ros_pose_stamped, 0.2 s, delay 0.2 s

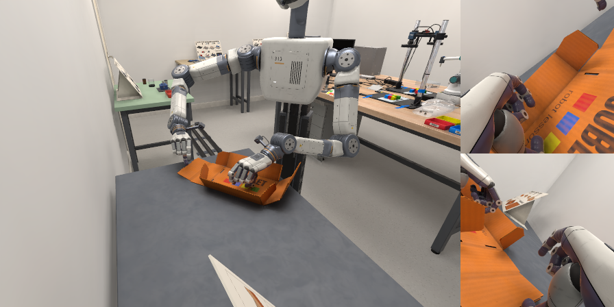R 592 -226 897, 48 45 -76, 53 54 66, 43, tips 10 6 119, 15 86 119, 6 43 74, -10 40 66, -22 39 60. L 613 1 868, 44 -21 -87, -77 41 -49, 25, tips 9 -18 106, 17 -72 107, 6 -44 74, -10 -40 66, -22 -39 60. Camera 1233 314 1367, -77 -43 -47, -48 88 -1
right_pose: {position: {x: 0.5919, y: -0.2264, z: 0.8965}, orientation: {x: 0.359, y: 0.865, z: 0.318, w: 0.146}}
right_gripper: {position: 0.0435}
right_thumb: {thumb_x: 0.0104, thumb_y: 0.0062, thumb_z: 0.1188}
right_index: {index_x: 0.0153, index_y: 0.0859, index_z: 0.1193}
right_middle: {middle_x: 0.0063, middle_y: 0.0435, middle_z: 0.0744}
right_ring: {ring_x: -0.0097, ring_y: 0.0400, ring_z: 0.0664}
right_little: {little_x: -0.0216, little_y: 0.0391, little_z: 0.0596}
left_pose: {position: {x: 0.6127, y: 0.0009, z: 0.8681}, orientation: {x: -0.499, y: 0.829, z: -0.211, w: 0.140}}
left_gripper: {position: 0.0252}
left_thumb: {thumb_x: 0.0089, thumb_y: -0.0177, thumb_z: 0.1063}
left_index: {index_x: 0.0166, index_y: -0.0722, index_z: 0.1073}
left_middle: {middle_x: 0.0063, middle_y: -0.0436, middle_z: 0.0743}
left_ring: {ring_x: -0.0101, ring_y: -0.0403, ring_z: 0.0663}
left_little: {little_x: -0.0216, little_y: -0.0394, little_z: 0.0598}

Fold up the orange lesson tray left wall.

right_pose: {position: {x: 0.5941, y: -0.2054, z: 0.9194}, orientation: {x: 0.361, y: 0.861, z: 0.330, w: 0.138}}
right_gripper: {position: 0.0383}
right_thumb: {thumb_x: 0.0270, thumb_y: 0.0116, thumb_z: 0.1171}
right_index: {index_x: 0.0152, index_y: 0.0859, index_z: 0.1193}
right_middle: {middle_x: 0.0063, middle_y: 0.0435, middle_z: 0.0749}
right_ring: {ring_x: -0.0098, ring_y: 0.0405, ring_z: 0.0663}
right_little: {little_x: -0.0213, little_y: 0.0392, little_z: 0.0599}
left_pose: {position: {x: 0.6137, y: 0.0005, z: 0.8444}, orientation: {x: -0.505, y: 0.821, z: -0.227, w: 0.140}}
left_gripper: {position: 0.0293}
left_thumb: {thumb_x: 0.0188, thumb_y: -0.0125, thumb_z: 0.1061}
left_index: {index_x: 0.0163, index_y: -0.0723, index_z: 0.1073}
left_middle: {middle_x: 0.0063, middle_y: -0.0436, middle_z: 0.0744}
left_ring: {ring_x: -0.0102, ring_y: -0.0403, ring_z: 0.0663}
left_little: {little_x: -0.0215, little_y: -0.0394, little_z: 0.0598}
